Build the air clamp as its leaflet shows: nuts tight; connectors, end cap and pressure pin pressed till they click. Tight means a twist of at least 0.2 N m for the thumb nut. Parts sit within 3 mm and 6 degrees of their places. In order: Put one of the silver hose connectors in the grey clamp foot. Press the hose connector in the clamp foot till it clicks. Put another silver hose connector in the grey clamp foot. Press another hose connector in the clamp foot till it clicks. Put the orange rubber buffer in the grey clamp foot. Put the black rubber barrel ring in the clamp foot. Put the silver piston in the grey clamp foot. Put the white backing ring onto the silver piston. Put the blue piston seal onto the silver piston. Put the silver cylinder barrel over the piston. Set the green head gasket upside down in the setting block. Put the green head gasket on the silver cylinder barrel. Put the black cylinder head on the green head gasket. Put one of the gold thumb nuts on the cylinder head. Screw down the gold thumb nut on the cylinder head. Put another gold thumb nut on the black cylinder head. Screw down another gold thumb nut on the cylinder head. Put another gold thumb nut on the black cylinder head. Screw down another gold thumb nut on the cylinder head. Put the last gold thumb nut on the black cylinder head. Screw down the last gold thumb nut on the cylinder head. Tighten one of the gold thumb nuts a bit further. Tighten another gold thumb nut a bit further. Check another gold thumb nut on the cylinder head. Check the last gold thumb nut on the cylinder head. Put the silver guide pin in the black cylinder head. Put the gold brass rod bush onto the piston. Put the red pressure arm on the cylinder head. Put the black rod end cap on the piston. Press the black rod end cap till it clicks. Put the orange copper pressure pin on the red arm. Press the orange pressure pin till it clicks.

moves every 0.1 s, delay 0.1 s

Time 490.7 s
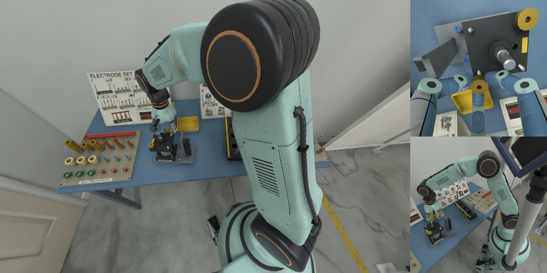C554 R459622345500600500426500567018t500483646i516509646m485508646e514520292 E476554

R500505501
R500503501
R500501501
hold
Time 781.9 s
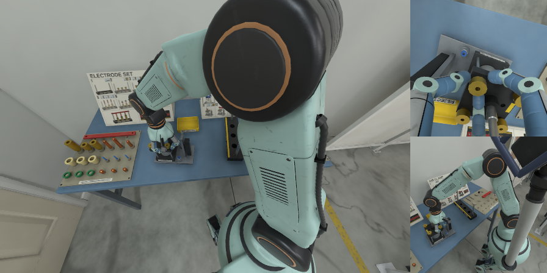C554 R457629328500600499402500519028t500479646i519512646m481511646e515517285 E476554

Rt500499500i496497500m504498500
Ri496498500m504498500
Ri496498500m499500500
Rt500505499i495498498m504497498
Rt500512496i488493493m512493494
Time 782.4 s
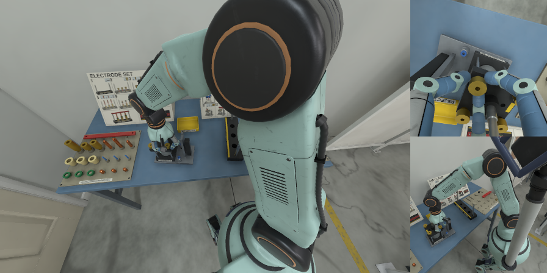C554 R457628328500600499402500519023t500479647i516509647m483510647e515517285 E476554

Rt500513495i486492491m515492492
Rt500511495i487492492
hold
R500499501500502500500t500511495m514491493
R500499501500514500500i487492492m514491492
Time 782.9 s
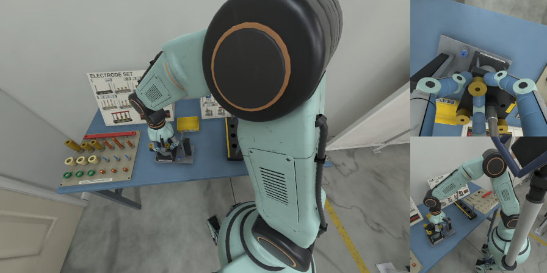C554 R457629328500600499402500520019t500481646i514508646m485510646e515517285 E476554

R500499500500528500500t500512494i486492492
R501499500500540500500m514490492
R501499500500548500500t500513494i483492491m515489491
R501499500500552500500t500514493i481491489m516488489
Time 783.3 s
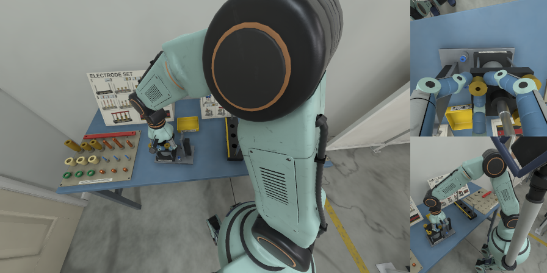C554 R458629328500600499428500570019t500482646i515508646m485510646e515517285 E476554

R501499499500551500500t500515493m517487489
R500499499500542500500i480490488
R500499499500530500500
R500499499500516500500
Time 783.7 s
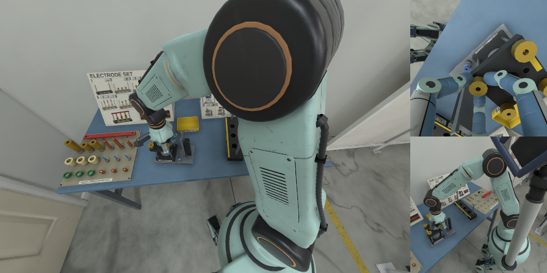C554 R458629328500600500479500598019t500482646i515508646m485510646e515517285 E476554

hold
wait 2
Rt500511495i485493492m513489492
R500498499t500504499i495497498m505496498
Rt500499500i501500500m499500500
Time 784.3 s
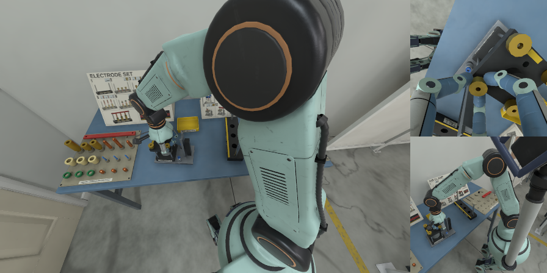C554 R458629328500600500488500599019t500482646i515508646m485510646e515517285 E476554

R500499499500500500500t500497500i503501500m498501500
R500499499t500495499i504502499m496502499
Rt500494500i506504500m495502500
Ri505503500m495501500
